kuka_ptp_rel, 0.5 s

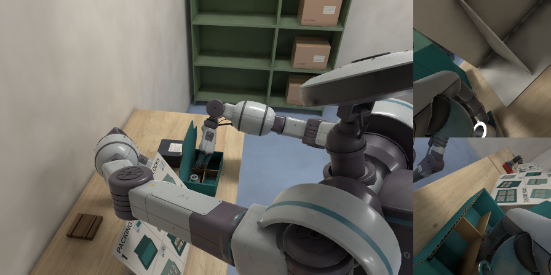R joints 56 43 -36 85 93 -85 -103, 698 -259 43, 27 16 -95, -49 87 1, 24, tips 21 34 153, 30 77 154, 6 79 155. L joints 97 7 -101 40 127 -88 -134, 785 -31 40, 7 -18 -98, 93 37 0, 25, tips 22 -35 153, 30 -80 154, 5 -81 155. Torso joints 501. Base. Camera 8 563 1018, 49 -62 -61, -79 -62 -1

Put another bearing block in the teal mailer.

R: GRIP(27.2)
R: SET_thumb({thumb_x 0.0, thumb_y -10.2, thumb_z 2.0})
R: SET_index({index_x 0.1, index_y 6.1, index_z 1.1})
R: SET_middle({middle_x -0.1, middle_y 5.1, middle_z 1.1})
L: PTP_REL {A1 -0.01, A2 -0.03, A3 0.00, A4 -0.06, A5 0.00, A6 -0.02, A7 -0.02}
L: GRIP(10.7)
